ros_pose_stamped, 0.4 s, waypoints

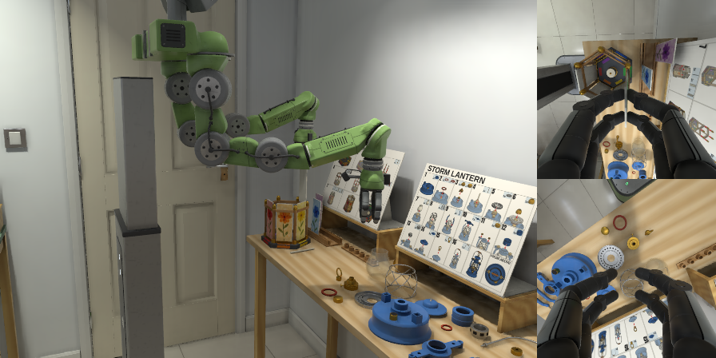R 522 -388 1051, 1 3 -100, 49 87 3, 24, tips 19 -20 146, 18 20 146, -18 20 146, -18 -20 146. L 574 137 1122, -3 0 -100, 100 -5 -3, 0, tips 19 5 146, 18 -7 146, -18 -6 145, -18 5 145. Base. Camera -288 -1466 1431, 39 90 -20, 92 -40 2
right_pose: {position: {x: 0.5216, y: -0.3879, z: 1.0507}, orientation: {x: 0.255, y: 0.967, z: 0.015, w: 0.002}}
right_gripper: {position: 0.0236}
right_thumb: {thumb_x: 0.0187, thumb_y: -0.0196, thumb_z: 0.1462}
right_index: {index_x: 0.0184, index_y: 0.0200, index_z: 0.1463}
right_middle: {middle_x: -0.0184, middle_y: 0.0200, middle_z: 0.1462}
right_ring: {ring_x: -0.0184, ring_y: -0.0204, ring_z: 0.1462}
left_pose: {position: {x: 0.5735, y: 0.1368, z: 1.1216}, orientation: {x: -0.724, y: -0.690, z: 0.011, w: 0.011}}
left_gripper: {position: 0.0000}
left_thumb: {thumb_x: 0.0185, thumb_y: 0.0047, thumb_z: 0.1456}
left_index: {index_x: 0.0184, index_y: -0.0072, index_z: 0.1457}
left_middle: {middle_x: -0.0184, middle_y: -0.0064, middle_z: 0.1455}
left_ring: {ring_x: -0.0184, ring_y: 0.0055, ring_z: 0.1451}
base: {forward: 0.0000, left: 0.0000, turn_left: 0.000}

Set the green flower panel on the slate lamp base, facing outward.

right_pose: {position: {x: 0.5218, y: -0.3878, z: 1.0511}, orientation: {x: 0.255, y: 0.967, z: 0.010, w: 0.001}}
right_gripper: {position: 0.0239}
right_thumb: {thumb_x: 0.0187, thumb_y: -0.0197, thumb_z: 0.1459}
right_index: {index_x: 0.0184, index_y: 0.0194, index_z: 0.1468}
right_middle: {middle_x: -0.0184, middle_y: 0.0210, middle_z: 0.1461}
right_ring: {ring_x: -0.0184, ring_y: -0.0205, ring_z: 0.1461}
left_pose: {position: {x: 0.5735, y: 0.1368, z: 1.1116}, orientation: {x: -0.724, y: -0.690, z: 0.011, w: 0.011}}
left_thumb: {thumb_x: 0.0184, thumb_y: -0.0268, thumb_z: 0.1233}
left_index: {index_x: 0.0184, index_y: 0.0365, index_z: 0.1103}
left_middle: {middle_x: -0.0184, middle_y: 0.0367, middle_z: 0.1115}
left_ring: {ring_x: -0.0184, ring_y: -0.0354, ring_z: 0.1102}
base: {forward: 0.0000, left: -0.0001, turn_left: 0.000}
